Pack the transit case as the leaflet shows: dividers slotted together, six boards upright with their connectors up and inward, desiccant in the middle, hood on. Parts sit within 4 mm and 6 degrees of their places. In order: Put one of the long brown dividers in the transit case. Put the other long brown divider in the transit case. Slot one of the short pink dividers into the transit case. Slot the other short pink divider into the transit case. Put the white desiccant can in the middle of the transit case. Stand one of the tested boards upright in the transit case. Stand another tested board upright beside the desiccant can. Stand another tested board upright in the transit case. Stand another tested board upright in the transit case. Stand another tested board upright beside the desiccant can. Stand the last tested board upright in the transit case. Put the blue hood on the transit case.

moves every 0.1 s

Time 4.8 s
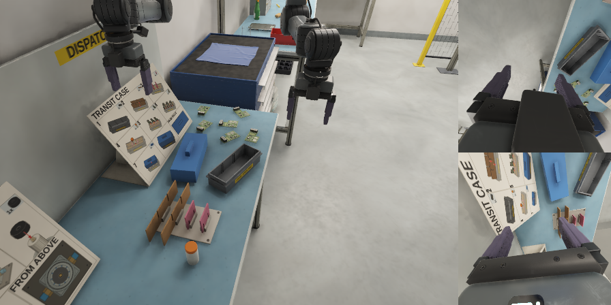C539 R428591438497600502596504473094e435557523 L557615424503600502403503525094e557566515

hold
B500504500
B500516500
B500531500
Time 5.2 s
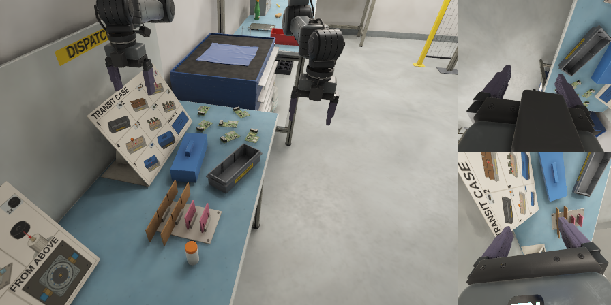C539 R432591437497600502596504473094e438557523 L560615423503600502403503525094e560566514

B500544500
B500552500
B500556500
B500555500
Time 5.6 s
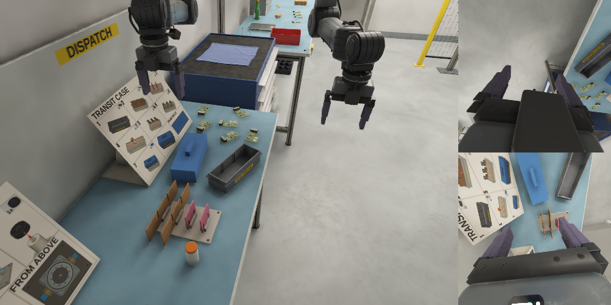C539 R455591430497600502596504473094e459557517 L584615416503600502403503524094e581566508

B500549500
B500539501
B500526500
B500511500
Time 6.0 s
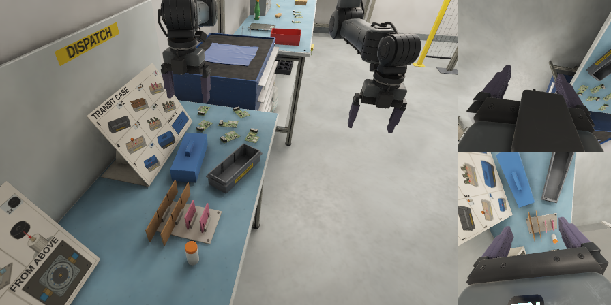C539 R470591426497600502596504473094e476557512 L599615412503600502403503524094e598566504

B500501503
B500498510
B500499519
B500500527
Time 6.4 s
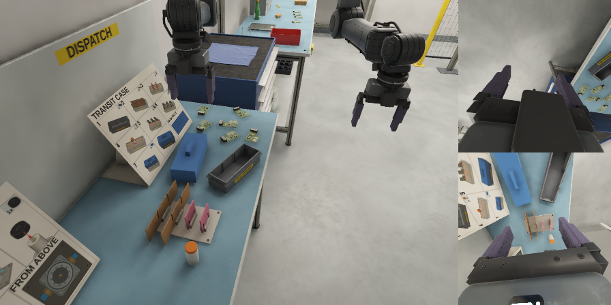C539 R474591424497600502597504477094e477557510 L603615415503600502402503520094e599566505

B500500534
B500501540
B500501547
B500500554
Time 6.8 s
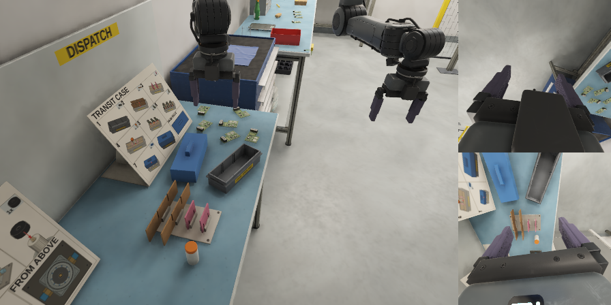C539 R492591416496600502599504490094e483557503 L621615425503600502400503507094e604566513

B500500559
B500500564
B500500569
B500500573
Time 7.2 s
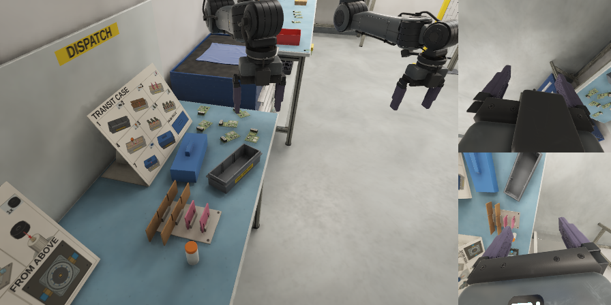C539 R515591410496600501600504508094e493557493 L641615441502600503401503490094e610566526

B500500576
B500500579
B500500580
B500500582
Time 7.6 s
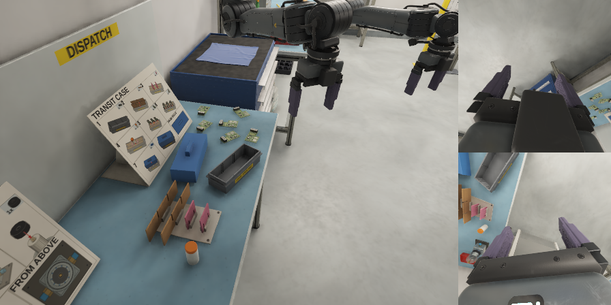C539 R554591408496600500594504534094e507557483 L666615472502600503407503463094e613566544

B500500582
B500500581
B500500579
B500500578
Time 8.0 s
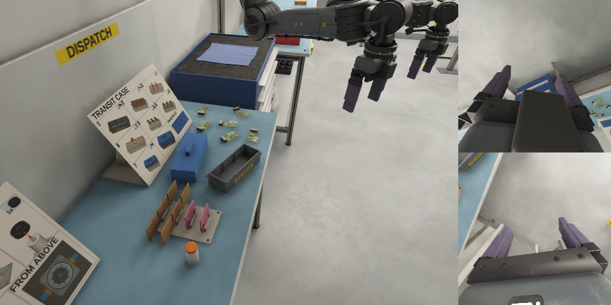C539 R588591416496600499583504556094e525557477 L681615506501600503419503441094e612566562

B500500575
B500500571
B500500567
B500500562
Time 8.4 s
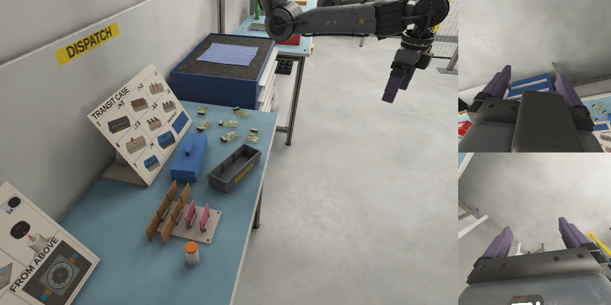C539 R615591430496600498568504573094e541557476 L687615537500600504433503425094e607566578

B500500557
B500500551
B500500544
B500500537
